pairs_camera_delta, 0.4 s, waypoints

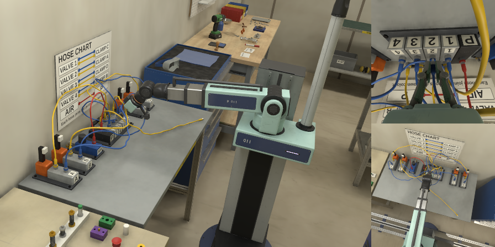R -331 -34 1963, -66 56 50, -30 42 -86, 11. Base. Camera 1020, 12 -88 -46

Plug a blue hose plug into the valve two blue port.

position x=-21 y=-6 z=+9 grip=-11 | base forward=+0 left=+0 turn_left=+0.0
